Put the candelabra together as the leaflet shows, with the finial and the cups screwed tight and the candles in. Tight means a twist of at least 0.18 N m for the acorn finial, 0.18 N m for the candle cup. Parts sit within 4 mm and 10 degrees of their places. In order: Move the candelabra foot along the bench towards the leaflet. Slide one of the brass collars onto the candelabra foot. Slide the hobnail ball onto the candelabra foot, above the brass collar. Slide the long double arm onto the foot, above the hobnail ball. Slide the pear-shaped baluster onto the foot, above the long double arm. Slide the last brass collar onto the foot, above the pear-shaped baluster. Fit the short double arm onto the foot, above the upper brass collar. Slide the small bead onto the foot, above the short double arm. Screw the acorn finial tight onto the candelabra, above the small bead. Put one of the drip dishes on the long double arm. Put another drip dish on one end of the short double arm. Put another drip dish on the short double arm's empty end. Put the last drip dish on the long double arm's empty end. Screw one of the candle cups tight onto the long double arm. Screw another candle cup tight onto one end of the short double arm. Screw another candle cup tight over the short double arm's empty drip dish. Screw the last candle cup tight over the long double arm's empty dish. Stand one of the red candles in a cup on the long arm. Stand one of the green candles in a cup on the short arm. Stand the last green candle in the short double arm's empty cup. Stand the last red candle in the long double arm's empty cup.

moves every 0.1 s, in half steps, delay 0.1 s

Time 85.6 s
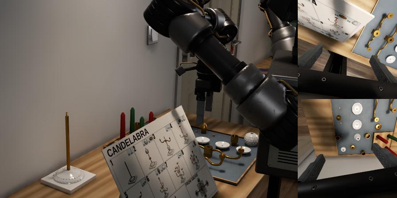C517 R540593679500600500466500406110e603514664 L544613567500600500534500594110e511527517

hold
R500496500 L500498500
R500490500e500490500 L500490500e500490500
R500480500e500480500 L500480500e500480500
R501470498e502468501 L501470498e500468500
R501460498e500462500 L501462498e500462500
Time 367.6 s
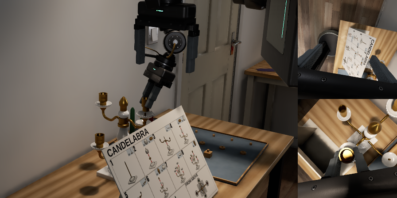C517 R497608575461590481457500590029e518518643 L507551469500600500417500555110e538468417

R503500501
hold
hold
R499504498
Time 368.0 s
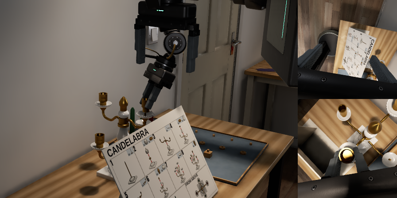C517 R497609575460590481457500590029e518518643 L507551469500600500417500555110e538468417

R497508499
R497512499
R498512501
R500508500
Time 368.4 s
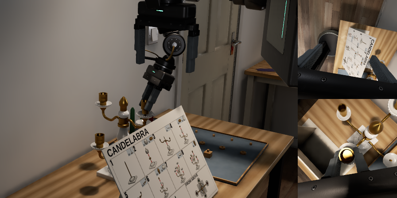C517 R497610575460590481457500590029e518520643 L507551469500600500417500555110e538468417

R500504500
hold
hold
R500502500500510500500
R500502500500522500500
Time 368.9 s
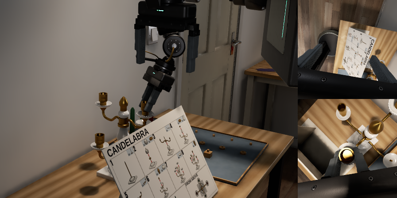C517 R497611575460590481457500590029e518521643 L507551469500600500417500555110e538468417

R500504500500538500500
R498504501500548500500
R498504501500552500500
R499502498500548500500
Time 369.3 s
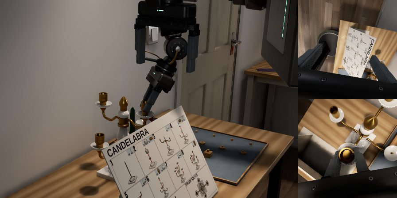C517 R497611575457590491479500598029e514519634 L507551469500600500417500555110e538468417

R499502498500536500500
R499502498500522500500
R499502498500510500500
R499502498500504500515
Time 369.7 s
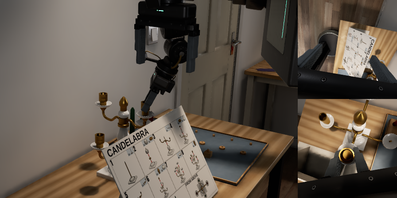C517 R497611575456590502504500600029e511517623 L507551469500600500417501555110e538468417

R499502498500502500510
hold
hold
R500500500499498496500e502492506
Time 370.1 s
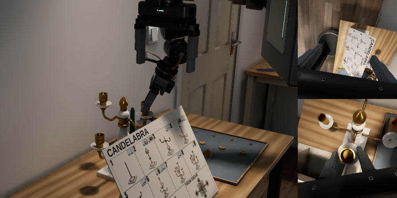C517 R497612575456590503506500600039e511517622 L507551469500600500417500555110e538468417

R504500502500496471500
R507498503500486445500
R506496501502456438500
R506496501506422448500
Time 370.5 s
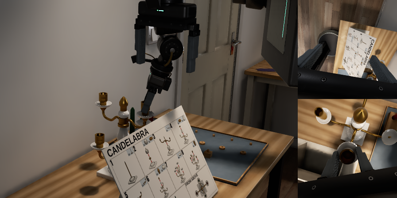C517 R497612575473596502502498600039e512515627 L507551469500600500417500555110e538468417

R504498499507398467500
R503498498505390482500e497476478
R501498497503386493500
R502498499502386499500
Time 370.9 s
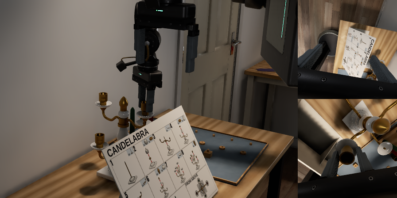C517 R498611575499600499443500582039e512512627 L507551469500600500417501555110e538468417

R501498502500386500500
R499500503500386500500
R498500501500386500500
R500500500500386500500
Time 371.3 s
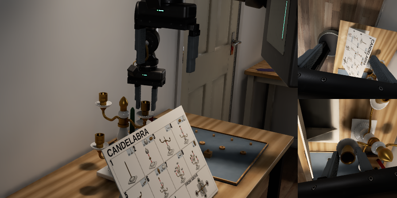C517 R498611575500600500402500517039e512508625 L507551469500600500417500555110e538468417

R501500497500386500500e499476481
R500500500500390500500
R500498500500402500500
R501500502500422500500
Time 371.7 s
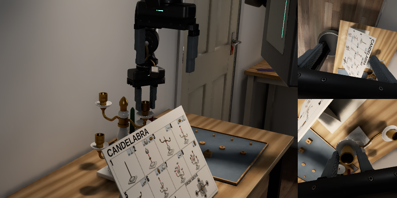C517 R498611575500600500418500443039e512504622 L507551469500600500417500555110e538468417

R500500500500454500500
R501502502500482500479
R500500500
hold
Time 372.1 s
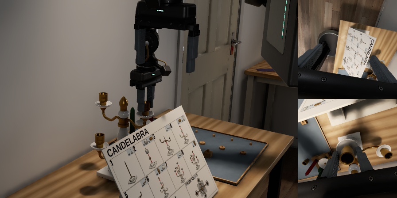C517 R498611575500600500444500417033e512502620 L507551469500600500417501555110e538468417

hold
hold
hold
R500500500500544500500
R500500500500586500500
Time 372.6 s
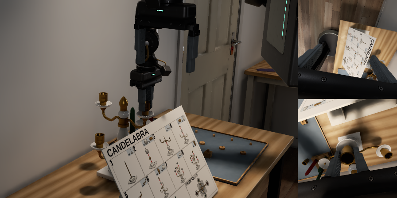C517 R498611575500600500442500418028e512502621 L507551469500600500417500555110e538468417

R500500500500610500500
R500500500500612500500e499516510
R500500500500612500500
R500500500500614500500
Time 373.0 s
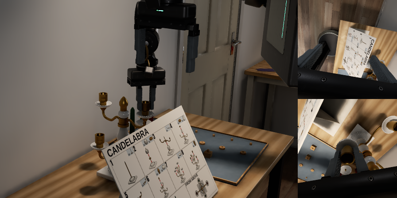C517 R498611575500600500402500478028e512506623 L507551469500600500417500555110e538468417

R500500500500614500500
R500500500500612500500
R500500500500612500500
R500500500500610500500e500518507
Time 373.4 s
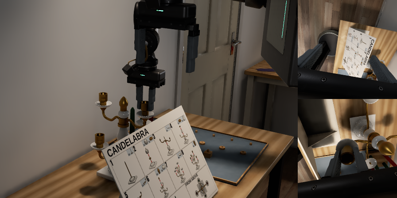C517 R498611575500600500416500554028e512510625 L507551469500600500417500555110e538468417

R500500500500610500500
R500500500500612500500
R500500500500612500500e501518509
R500500500500614500500
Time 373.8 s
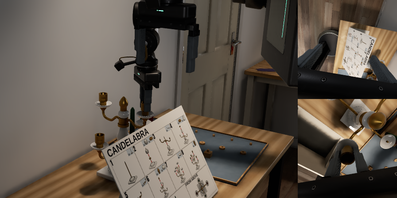C517 R498611575500600500477500597028e512514627 L507551469500600500417500555110e538468417

R502500499500612500500
R502500499500612500500e501514504
R502500499500612500500e499494496
R502500499500612500500
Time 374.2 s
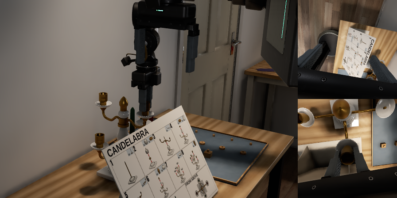C517 R498611575500600500552500586028e512518629 L507551469500600500417501555110e538468417

R502500499500612500500e501504504
R502500499500612500500e500498500
R500500500500612500500e499492496
R500500500500612500500
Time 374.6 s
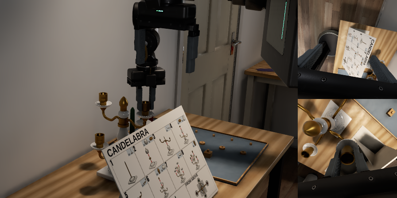C517 R498611575500600500597500524028e512517628 L507551469500600500417500555110e538468417

R500500500500612500500
R500500500500612500500e500498500
R500500500500610500500e499492496
R500500500500612500500
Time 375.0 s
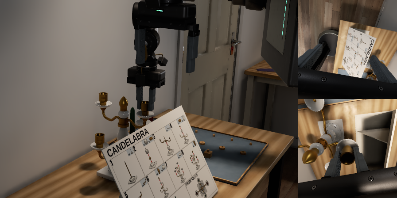C517 R498611575500600500587500450028e512518629 L507551469500600500417501555110e538468417

R502500499500612500500e501512504
R502500499500606500500
R502500499500570500500
R502500499500530500500
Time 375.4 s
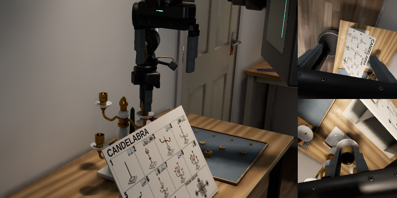C517 R498611575500600500531500405028e512519629 L507551469500600500417501555110e538468417

R502500499500506500500
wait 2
R500500500500500500514
R500500500500500500511
hold
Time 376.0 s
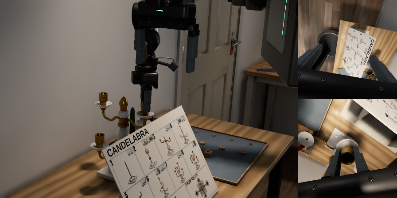C517 R498611575500600500525500403028e513520629 L507551469500600500417500555110e538468417

hold
R500500500
hold
R500500500500476500500
R500500500500434500500
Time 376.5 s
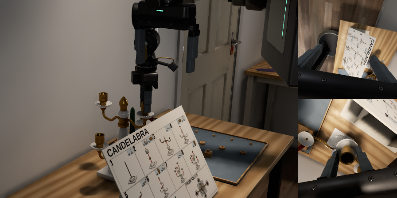C517 R498611575500600500525500403039e512520629 L507551469500600500417500555110e538468417

R500500500500400500500e499482491
R502500499500386500500
R500498500500384500500
R500498500500386500500
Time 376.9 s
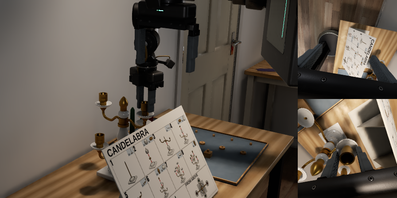C517 R498612575500600500574500433039e512517628 L507551469500600500417500555110e538468417

R500498500500384500500e499476491
R500500500500384500500
R501500502500384500500
R500498500500384500500
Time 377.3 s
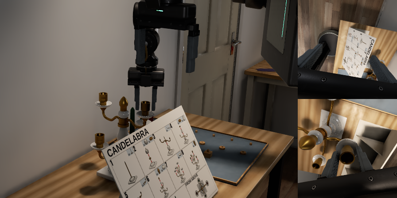C517 R498612575500600500600500506039e512513627 L507551469500600500417501555110e538468417

R500498500500386500500e499476488
R500500500500384500500
R501500502500384500500
R503500501500384500500e501478490
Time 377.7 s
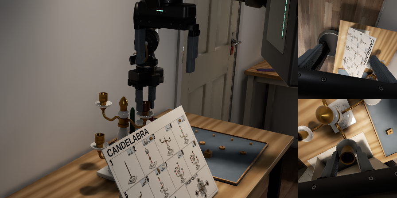C517 R498611575500600500565500576039e512509625 L507551469500600500417500555110e538468417

R500498500500384500500
R499498498498386501500
R500500500498386501500e501480487
R501500502500386500500e501486490
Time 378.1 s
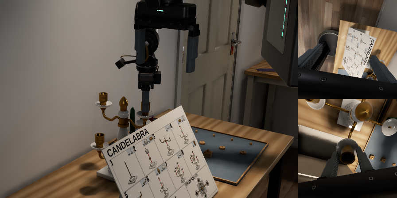C517 R498611575500600500491500600039e512505622 L507551469500600500417500555110e538468417

R501500502500384500500e501496497
R500498500500386500500
R500498500500384500500e501494497
R500498500500384500500e500500500
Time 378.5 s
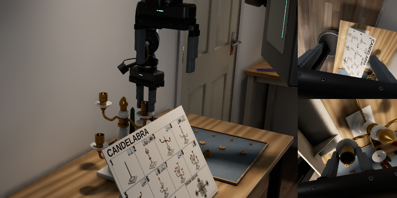C517 R498611575500600500423500564039e512503621 L507551469500600500417500555110e538468417

R501500502500384500500
R501500502500386500500e501502504
R500500500500384500500
R500502500500384500500
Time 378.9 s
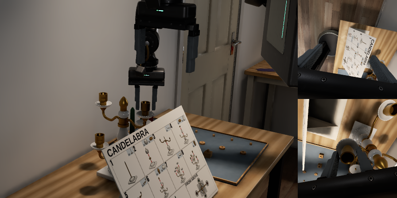C517 R498611575500600500401500490039e512503621 L507551469500600500417500555110e538468417

R499500498500384500500
R502500499500384500500
R502500499500408500500
R500500500500452500500
